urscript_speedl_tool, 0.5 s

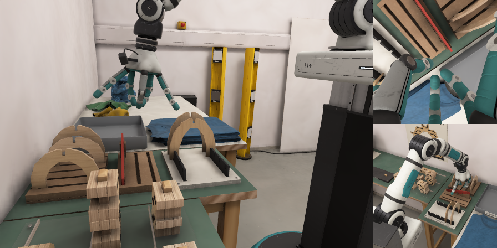R -136 131 703, -15 99 -3, -25 -1 97, 20, tips 0 -18 146, 113 -36 129, 11 14 147, -10 15 146, -105 -34 136. Base. Camera 320, 1 26 96, 100 -2 0

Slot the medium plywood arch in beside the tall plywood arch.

speedl(in_tool([0.207, 0.027, 0.054, 0.01, -0.03, 0.02]), a=5)
rq_move(223)
set_thumb([0.000, 0.000, 0.000])
set_index([0.000, 0.000, 0.000])
set_middle([0.000, 0.000, 0.000])
set_ring([0.000, 0.000, 0.000])
set_little([0.000, 0.000, 0.000])
set_base([0.000, 0.000, 0.000])
